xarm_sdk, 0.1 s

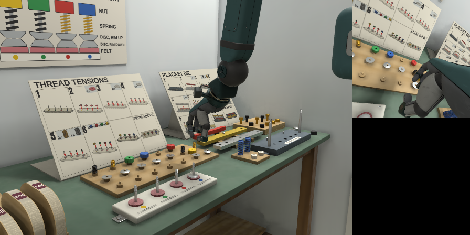R 589 -57 94, 4 15 -99, 94 -35 -1, 21, tips 17 22 106, 17 72 107, 6 43 74. Camera -18 574 341, 72 -66 -20, -68 -74 0
arm.set_servo_cartesian([588.7, -56.7, 93.7, -179.2, -9.1, 69.2])
arm.set_gripper_position(184)
arm.move_thumb(16.9, 22.1, 106.1)
arm.move_index(16.6, 72.4, 107.4)
arm.move_middle(6.4, 43.3, 74.0)

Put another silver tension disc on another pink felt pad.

arm.set_servo_cartesian([619.3, -100.7, 95.4, -179.2, -9.0, 65.3])
arm.set_gripper_position(186)
arm.move_thumb(16.8, 21.5, 106.5)
arm.move_index(16.6, 72.6, 107.3)
arm.move_middle(6.4, 43.5, 73.3)
